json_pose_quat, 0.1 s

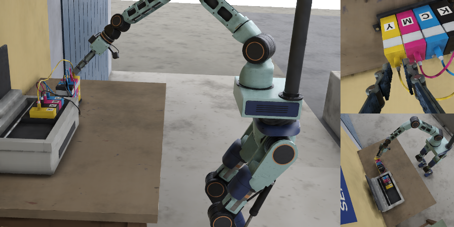R 778 -195 161, 67 0 -75, 0 100 0, 24. Base. Camera 370 1741 737, 0 -93 -37, -100 -1 4
{"arm": {"position": [0.778, -0.195, 0.161], "rotation": [0.357, -0.001, 0.934, -0.001], "gripper": 0.024}, "base": [0.000, 0.000, 0.000]}

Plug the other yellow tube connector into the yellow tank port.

{"arm": {"position": [0.758, -0.195, 0.188], "rotation": [0.356, -0.001, 0.934, -0.001]}}
